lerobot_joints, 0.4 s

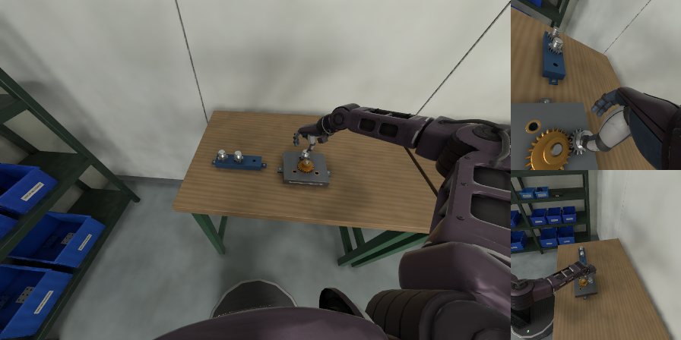R joints 94 56 -111 83 102 -36 -11, 579 -260 98, 0 0 -100, 84 54 0, 42, tips 13 12 104, 19 66 105, 5 67 105, -8 34 55, -18 33 50. Torso joints 686. Base. Head -8 51. Camera 126 -14 552, 62 -8 -78, -14 -99 0
{"j1.pos": 94.3, "j2.pos": 56.0, "j3.pos": -111.2, "j4.pos": 82.9, "j5.pos": 101.5, "j6.pos": -36.3, "j7.pos": -10.8, "grip.pos": 52, "thumb_x.pos": 12.9, "thumb_y.pos": 11.9, "thumb_z.pos": 104.4, "index_x.pos": 19.5, "index_y.pos": 66.2, "index_z.pos": 105.2, "middle_x.pos": 4.9, "middle_y.pos": 66.7, "middle_z.pos": 104.7, "ring_x.pos": -8.0, "ring_y.pos": 34.3, "ring_z.pos": 54.8, "little_x.pos": -17.7, "little_y.pos": 32.7, "little_z.pos": 49.6, "t1.pos": 686.1, "forward.pos": 0.0, "left.pos": 0.0, "turn_left.pos": 0.0, "pan.pos": -7.9, "tilt.pos": 51.0}

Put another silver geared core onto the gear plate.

{"j1.pos": 100.6, "j2.pos": 49.2, "j3.pos": -118.5, "j4.pos": 88.5, "j5.pos": 87.5, "j6.pos": -33.7, "j7.pos": 16.6, "grip.pos": 53, "thumb_x.pos": 13.0, "thumb_y.pos": 11.1, "thumb_z.pos": 104.3, "index_x.pos": 19.3, "index_y.pos": 66.6, "index_z.pos": 105.1, "middle_x.pos": 5.0, "middle_y.pos": 66.8, "middle_z.pos": 104.7, "ring_x.pos": -8.0, "ring_y.pos": 34.3, "ring_z.pos": 54.9, "little_x.pos": -17.5, "little_y.pos": 32.7, "little_z.pos": 49.7, "t1.pos": 684.5, "forward.pos": 0.1, "left.pos": 0.0, "turn_left.pos": 0.0, "pan.pos": -7.9, "tilt.pos": 51.0}
